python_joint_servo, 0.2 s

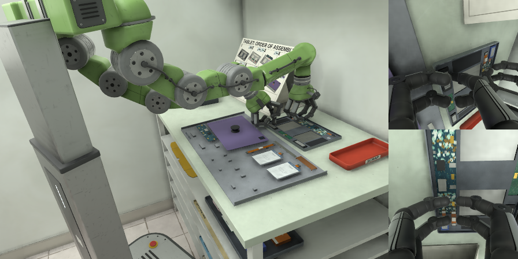R joints 15 48 25 25 138 122 -35, 664 -353 19, 0 0 -100, -93 38 0, 8, tips 18 -12 130, 18 11 131, -18 12 131, -18 -12 131. L joints -43 43 4 61 154 90 -16, 586 -279 18, 38 -37 -85, 73 -44 52, 0, tips 0 1 147, 18 -11 108, -18 -11 108, -18 11 109. Torso joints 642. Base. Camera -306 -848 540, 58 68 -45, 72 -68 -12
right.servo_j([0.259, 0.839, 0.437, 0.444, 2.406, 2.125, -0.606])
right.gripper.move(0.008)
right.move_thumb(0.018, -0.012, 0.130)
right.move_index(0.018, 0.011, 0.131)
right.move_middle(-0.018, 0.012, 0.131)
right.move_ring(-0.018, -0.012, 0.131)
left.servo_j([-0.750, 0.742, 0.068, 1.066, 2.696, 1.570, -0.287])
left.gripper.move(0.000)
left.move_thumb(0.000, 0.001, 0.147)
left.move_index(0.018, -0.011, 0.108)
left.move_middle(-0.018, -0.011, 0.108)
left.move_ring(-0.018, 0.011, 0.109)
torso.move(0.642)
base.move(0.000, 0.000, 0.000)

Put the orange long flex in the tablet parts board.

right.servo_j([0.250, 0.862, 0.407, 0.438, 2.417, 2.107, -0.585])
right.move_index(0.018, 0.012, 0.130)
right.move_ring(-0.018, -0.012, 0.130)
left.servo_j([-0.749, 0.759, 0.044, 1.025, 2.708, 1.543, -0.276])
left.move_thumb(0.004, -0.002, 0.148)
left.move_index(0.018, -0.012, 0.108)
torso.move(0.641)
